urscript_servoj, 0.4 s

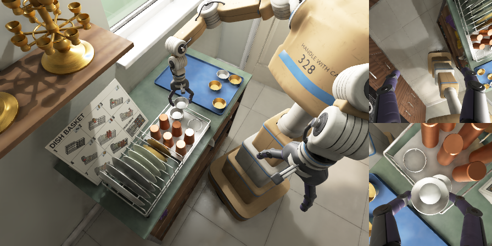R joints 52 54 -73 70 -62 -2 118, 387 -407 962, 7 24 -97, 94 -33 -1, 72, tips 0 -47 146, 0 42 146. L joints 130 7 -120 71 -82 45 -123, 441 172 1338, 0 0 -100, 0 -100 0, 126, tips 0 75 146, 0 -74 147. Torso joints 733. Base. Camera 728 179 1848, -28 -45 -85, -86 52 1
servoj([0.9160, 0.9481, -1.2761, 1.2239, -1.0883, -0.0335, 2.0633]) # right
rq_move(110) # right
set_thumb([0.000, -0.047, 0.146]) # right
set_index([0.000, 0.042, 0.146]) # right
servoj([2.2704, 0.1135, -2.0992, 1.2395, -1.4320, 0.7871, -2.1514]) # left
rq_move(0) # left
set_thumb([0.000, 0.075, 0.146]) # left
set_index([0.000, -0.074, 0.147]) # left
set_torso([0.733])
set_base([0.000, 0.000, 0.0000])

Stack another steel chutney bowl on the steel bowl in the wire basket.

servoj([0.9378, 0.8423, -1.2726, 1.0270, -1.0663, -0.0303, 2.0885]) # right
rq_move(140) # right
set_thumb([0.000, -0.041, 0.146]) # right
set_index([0.000, 0.035, 0.146]) # right
servoj([2.2713, 0.1143, -2.0968, 1.2423, -1.4328, 0.7867, -2.1490]) # left
